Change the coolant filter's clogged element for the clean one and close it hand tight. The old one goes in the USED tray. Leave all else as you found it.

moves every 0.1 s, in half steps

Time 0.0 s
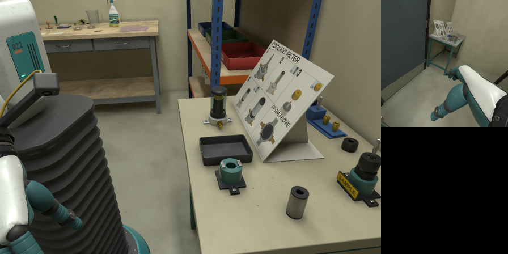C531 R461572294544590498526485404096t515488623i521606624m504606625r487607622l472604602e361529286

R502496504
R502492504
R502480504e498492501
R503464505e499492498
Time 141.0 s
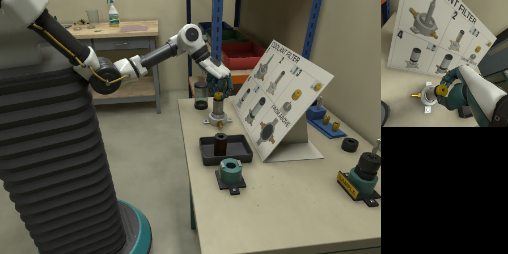C531 R523595462500600500589501455025t515526624i524566625m506566625r490541557l478541552e427570445

R498498501498622501500
R498496501498620501500i499491498m500491497r499502499
R498496501498620501500
R497496499499594498500
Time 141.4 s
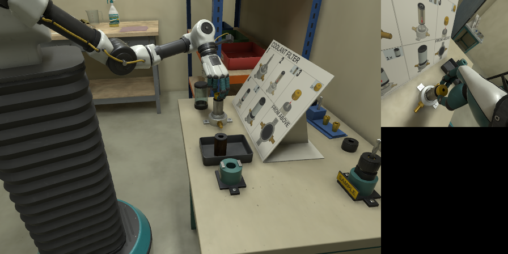C531 R523595462500600500531500405024t514526624i524566625m506566625r490543556l478542551e439557453

R497496499499552498500
R497496499500516500500
R497496499501502502500
hold
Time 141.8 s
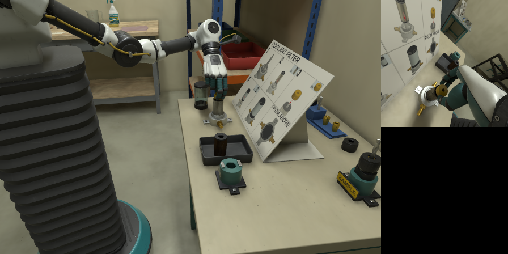C531 R523595462500600499518499402024t514526624i524566625m506566625r490543556l478542551e444551455

hold
R497496499500496500500t502515496i499493498m500493497
R497496499500488500500t501505499i500498499m500498499
R497498499502470499500t500499500i500501500m500501500
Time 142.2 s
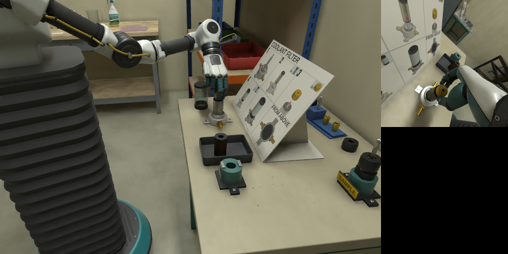C531 R523595462500600499522499402026t515525624i524566625m506566625r490543556l478542551e444552455

R498498501502448499500t500497500i500504500m500504500
R496498502500420500500t499496500i500505500m500505500
R496498502500396500500t500492500i500509500m500510500r500498504l501498502
R496498502500382500500t500494500m500507500r500499503l501498505
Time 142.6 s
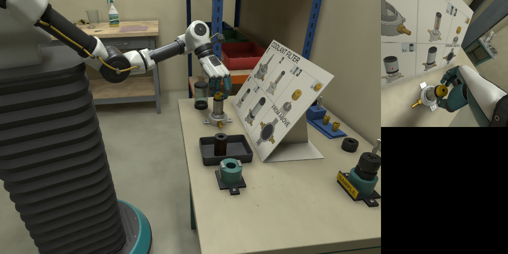C531 R523595462499600500570501429040t514518624i524574625m506574625r490542558l478540552e434562451

R496496500500378500500t501497500r500498507l500499504
R497496499499378498500m501501500r500500504l500499502
R498496501501378497500r500500504l500500502
R499498503502378499500r500500502
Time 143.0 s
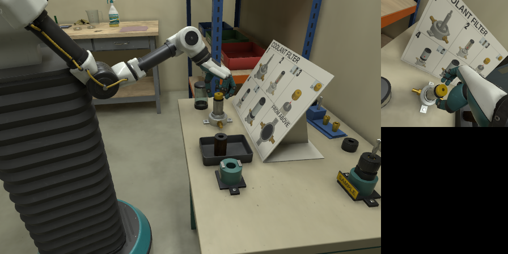C531 R523595462500600500600500502044t515517624i524576625m506576625r490541563l478539556e426572441

R499496503500376500500r500500502l501500502
R498496501500378500500r500500502
R496496502503378501500l500500502
R496496502504378503500r500499501l500500502
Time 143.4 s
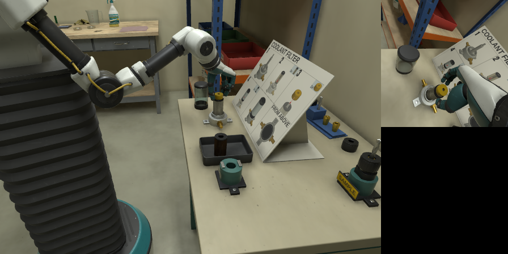C531 R523595462500600499567500574044t515517624i524576625m507576625r490541565l478539559e434573425

R496496502502378504500
R498494501501378502500
R498494501501380502500
R498494501501390502500
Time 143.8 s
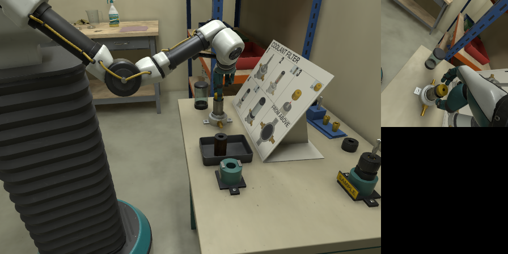C531 R523595462501600499493501600044t515517624i524576625m507576625r490540566l478539560e449562421

R496494502501402502500
R496494502501420502500
R496494500501454502500
R496496500501482502500
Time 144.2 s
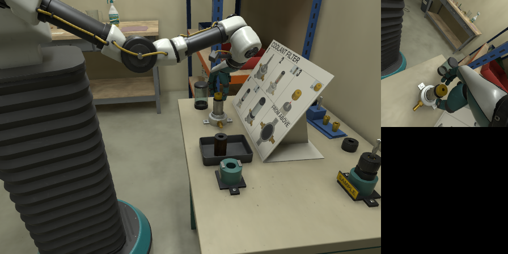C531 R523595462500600500451500587044t515517624i524576625m507576625r490540566l478539560e460548428

hold
R496496500
Rt500504500i499497500m500497500
R496496502499504498500t500512500i499488500m500488500
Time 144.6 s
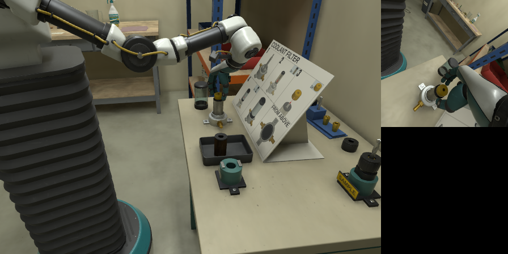C531 R523595462500600500451500587040t515519624i524574625m507574625r490540566l478539560e461547428

R496496502499510498500t500512500i500488500
R496496502500526500500t500511500i500488500m500489500
R497494499500544500500t500501499i500499499m500499499
R497496499500572500500t501510497i499497498m499496497r500500499l501500499
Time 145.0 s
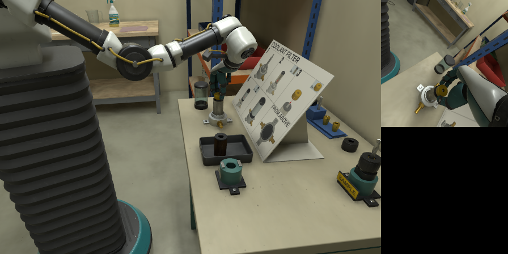C531 R523595462500600500470500595027t514525625i524567626m507567626r490540566l478539560e457553425

R497498499499596498500t503517494i498494497m499493496r500500497l501500497
R498496501499614498500t503520494i498491497m499490496
R496496502502618499500i498489498r500500497l501500497
R497496504502620499500r500500497
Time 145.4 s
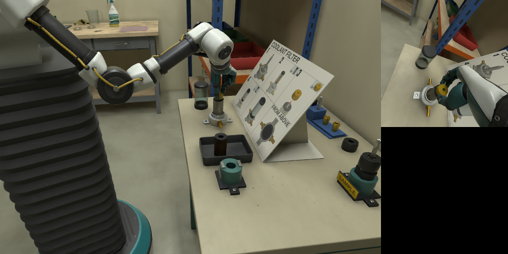C531 R523595462500600500542500591025t515527624i524567625m506567625r490540562l479539556e443567420

R497496504500622500500i499489497l501500498
R498496501500620500500r500500497l500500498
R498496501499622498500
R498496501497622499500r500501497l500500498
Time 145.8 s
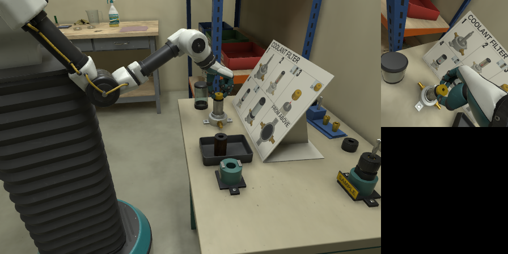C531 R522595462500600501595500532024t515527624i524566625m506566625r490540559l479539554e429574431

R496496502498622501500
R498496501498622501500
R498496501498620501500t501518495r500501498l500501499
R498496501496622502500
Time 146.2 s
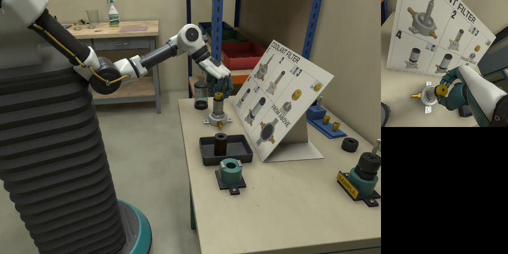C531 R522595462500600501589501454024t515527624i524566625m506566625r490541557l479540552e427570445

R498496501498622501500
R498496501497620499500m500492497r499502499l500501499
R498496501497618499500
R497496499498590501500
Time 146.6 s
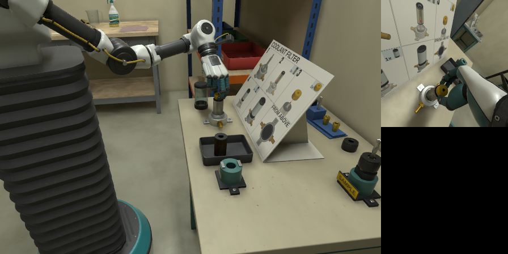C531 R523595462500600500529500404024t514527624i524566625m506566625r490543556l478541551e439557454

R497494499500548500500
hold
Rt504519495l500501500
R496496500
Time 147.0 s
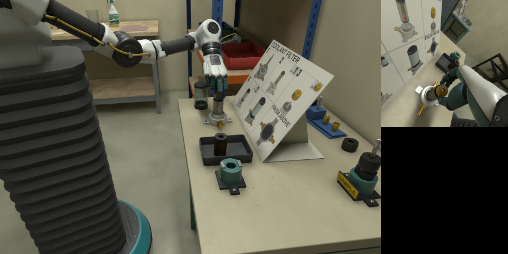C531 R523595462500600500518500402024t514526624i524566625m506566625r490543556l478542551e444552455

Rt503514496i498494498m500494498
R497496499500496500500t500504499i499498499m500498499l500499500
R497496499500488500500t499499500i500501500m500502500
R497496499500468500500t499497500i501503500m500504500
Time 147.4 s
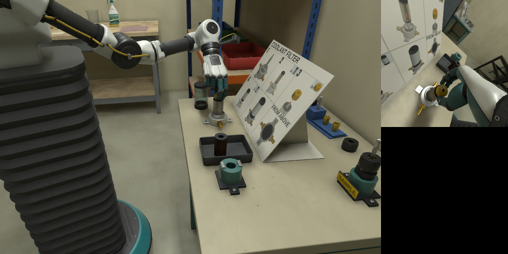C531 R523595462500600500523500403028t515524624i524567625m506567625r489543556l477541551e443552455

R496496502500446500500t499496500i501506500m500506500
R496498502500418500500t500492500i500509501m500508501r500499502l501500501
R496498502500396500500t500494500r500498506l501498505
R496498500500382500500t501497500i499504500r500499504l501499504
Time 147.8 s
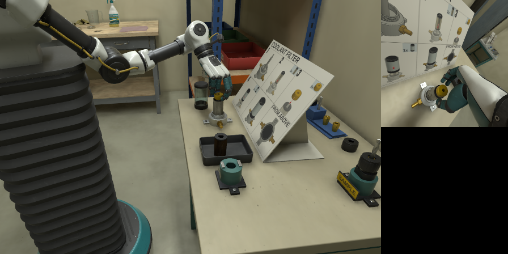C531 R523595462499600500572501431043t514517624i524576626m506575626r490541560l478540554e433563451

R496498500500378500500r500499506l501498504
R498496501499378498500m501501500r500499505l501499503
R498496501499378498500
R498496501500378500500l501500502
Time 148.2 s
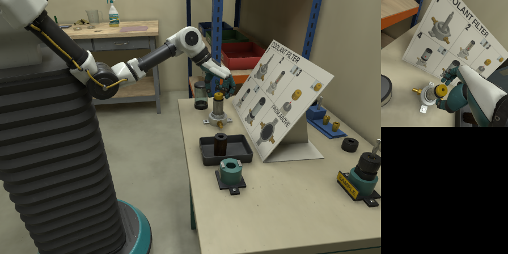C531 R522595462500600499600500504044t515517624i524576625m507576626r490540565l479538558e426572441

R498498501500378500500r500500501
R498496501502378499500l500500501
R496496502503378501500l500501501
R496496502501378502500
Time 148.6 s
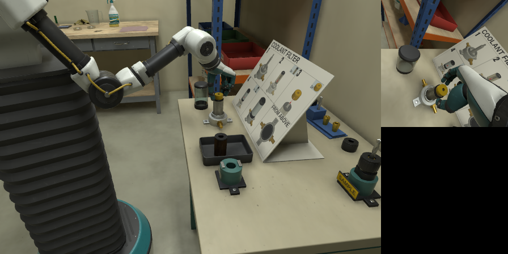C531 R522595462501600499566500575044t515517624i524576625m507576626r490541566l479539559e434573425

R497496504501378502500
R499496503501378502500
R498494501502380504500
R497494499502392504500
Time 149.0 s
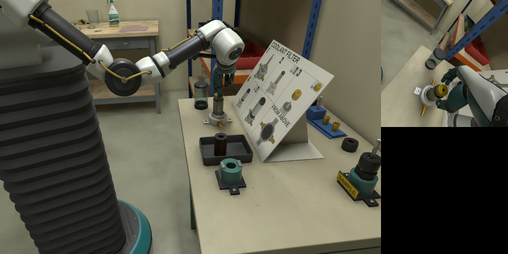C531 R523595462501600499492501600044t515517624i524576625m507576626r490540566l479539559e449562421

R496494500501404502500
R496494502501424502500
R496494502500454500500
hold
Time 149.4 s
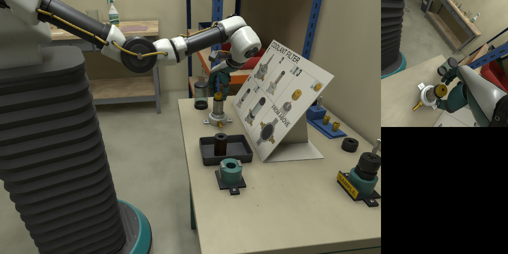C531 R523595462500600500451500587044t515517624i524576625m507576626r490540566l479539559e460548428

R495496498500498500500
R496496500
Rt500504500i500497500m500496500
R496498502500504500500t500512500i500488500m500487500
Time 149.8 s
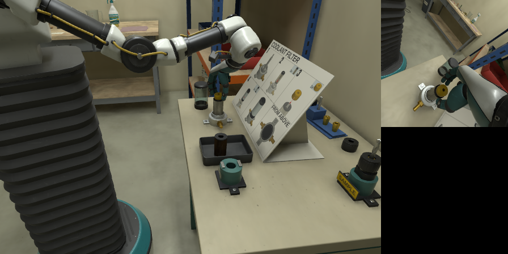C531 R523595462500600500451500587040t515519624i524574625m507574626r490540566l479539559e460548428

R496496502500510500500
R496498500500526500500t500511500i500488500
R497496499500546500500t500501500i500499500m500497499
R497498499500574500500t501509497i499497498m499494497r500500499l500500499
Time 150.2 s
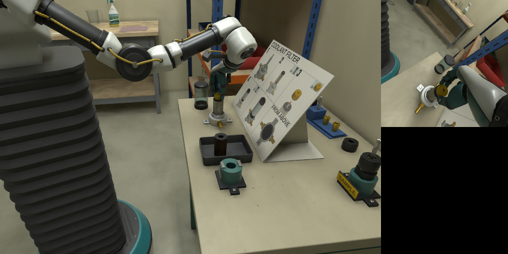C531 R522595462500600500470500595027t514525625i524566626m507567626r490540566l479539559e457553425

R497498499500596500500t503517495i498494498m499490496r500500497l500500497
R497498499500612500500t503520493i498491497m499489495l501500497
R496498502500620500500t503519495r500500497
R496498502500622500500i499489497m500488495r500500497l501501498
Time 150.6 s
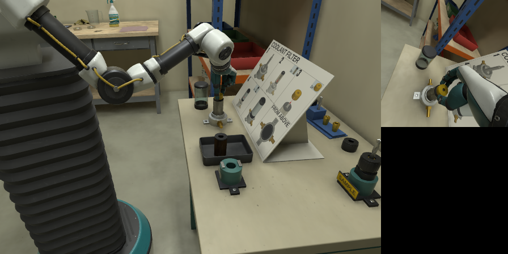C531 R523595462499600500542500591025t515527624i524566625m506566625r490540562l479539556e443567419

R496496502499622498500t502519495m500488496l501501498
R496496502497622499500r500500497l500500498
R496498502498622501500l500500498
R496498502498622501500r500501497l500500498
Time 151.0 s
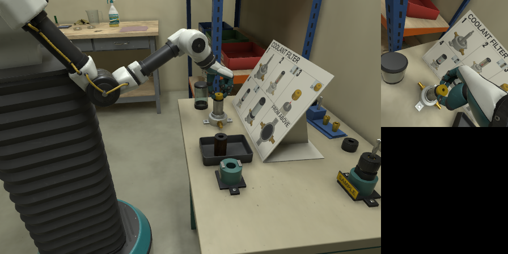C531 R523595462499600501595500531024t515527624i525566625m506566626r490540559l479540553e429574431

R496498500497620499500
R496498502496622500500r500501498l500501498
R496498502496622502500
R498498501498622501500
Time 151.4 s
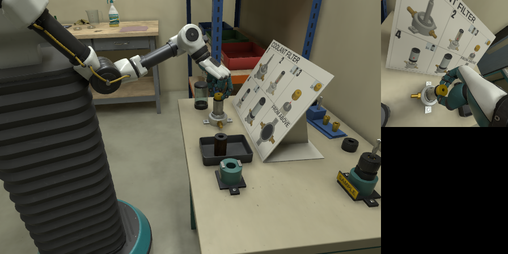C531 R523595462500600501588501453024t515527624i525566625m506566626r490541557l478541551e427570446

R498498501498620501500r500501499l500501499
R496498502498620501500
R496498502498616501500
R496496500497590499500
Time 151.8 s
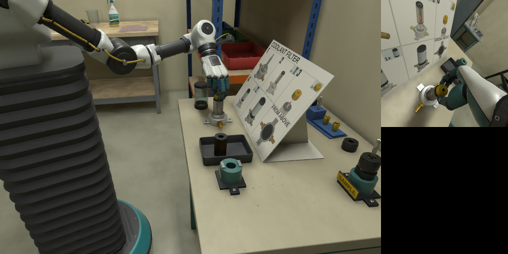C531 R523595462500600500529500404024t515526624i525565625m506566626r490542556l478542551e440557454

R496496500500548500500
R496496500500514500500
hold
hold
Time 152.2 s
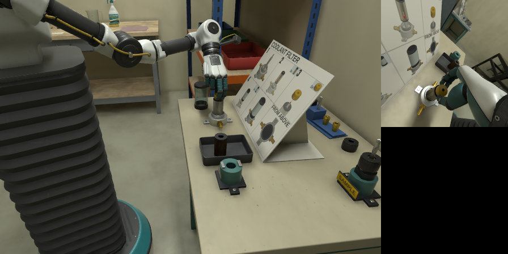C531 R522595462500600500517500402024t515526624i525565625m506565626r490542556l478542551e444551455

R497498499500496500500t501514496i498493498m500493497r500501500
R498498501500488500500t500504499i499498499m500498499r500501500
R498498501500470500500t500499500i500501500m500501500r500499500
R496498502500448500500t500497500i501504500m500504500r500499500
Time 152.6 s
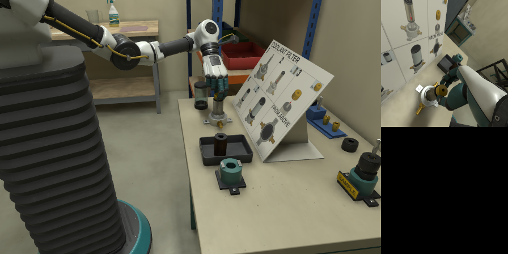C531 R523595462500600500530500405028t516524624i524567625m506567626r490542556l478542551e442553454

R496498502502420499500t499495500i500505500m500506500
R496498502502396499500t499491500i500510500m500511500r500499502l500499501
R497496499500384500500t500494500i499507500m500508500r500499506l501498505
R497496499499380498500t500497500m500504500l501497505
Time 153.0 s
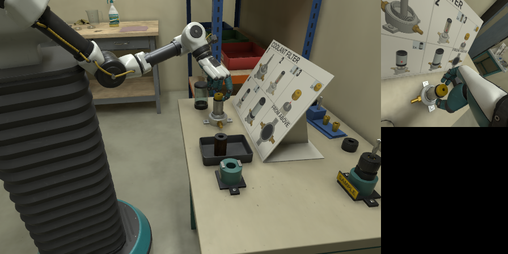C531 R522596462499600500583501445045t515517624i524576625m506577626r490541560l478540554e430566449

R497496499499378498500l501499506
R498496501501378497500t500501500r500500502
R498496501500378500500r500500502l500500503
R499496503500378500500r500500502
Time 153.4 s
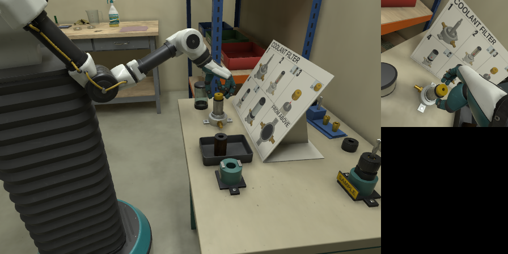C531 R522596461500600499597501522044t515517624i524576625m506577626r490541563l479539559e426573437

R498496501500378500500r500500502
R498496501503378501500r500500502
R498496501503378501500
R496496502501380502500
